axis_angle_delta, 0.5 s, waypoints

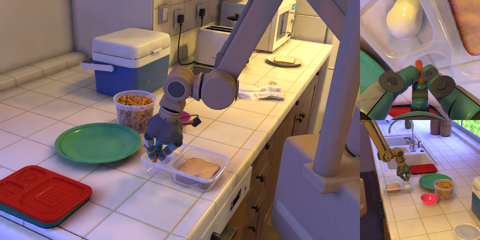R 309 473 67, 18 18 -97, -95 27 -13, 7, tips 0 -13 120, 12 7 121, -14 8 122. Camera -606 720 602, 86 -29 -42, -30 -95 4

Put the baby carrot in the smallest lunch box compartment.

position: 0.0 0.0 -0.5; rotation: -0.94 0.30 0.14 0.1; gripper: 0.0; thumb: 0.0 0.1 -0.1; index: -0.1 0.1 0.0; middle: 0.4 -0.1 -0.3
